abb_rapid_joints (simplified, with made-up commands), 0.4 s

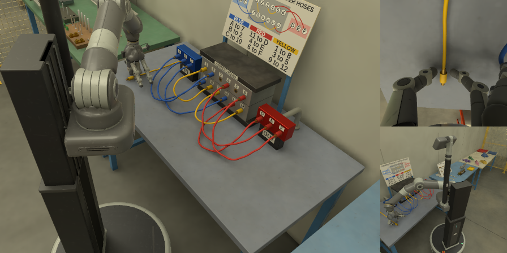R joints -85 70 -3 61 -10 59 122, 135 696 29, -3 -1 -100, 52 -85 -1, 28, tips 0 -27 176, 30 124 157, 0 25 178, -30 125 157. Torso joints 866. Base. Camera 228 -830 1026, 11 73 -67, 99 -11 5
MoveAbsJ [-84.6,69.6,-2.9,60.6,-9.9,59.1,122.2], v10, fine, tool0;
g_MoveTo 28.4;
Set_thumb [0.0,-26.9,175.9];
Set_index [30.3,124.4,156.8];
Set_middle [0.0,24.8,177.9];
Set_ring [-30.3,124.6,156.9];
Set_torso [866.1];
Set_base [0.0,0.0,0.0];

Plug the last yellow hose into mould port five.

MoveAbsJ [-84.6,70.6,-2.8,59.8,-9.7,58.7,122.3], v20, fine, tool0;
g_MoveTo 28.0;
Set_thumb [0.0,-26.7,175.9];
Set_index [30.3,123.6,157.3];
Set_middle [0.0,25.0,177.8];
Set_ring [-30.3,124.9,156.6];
Set_base [0.1,0.0,0.0];
